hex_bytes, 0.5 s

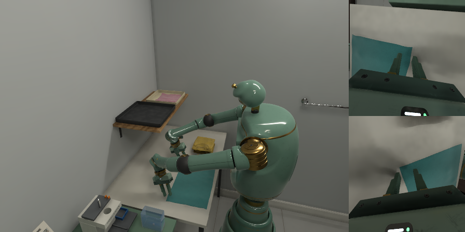R 32 980 1313, 37 93 -6, 88 -38 -28, 34. L -74 983 969, 27 89 -36, -88 37 28, 28. Base. Camera 1010, -1 43 90, 100 3 0

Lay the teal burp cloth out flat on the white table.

80079D7997F87FE7FE8FA81D84C7A37FC7F2803A34800800800
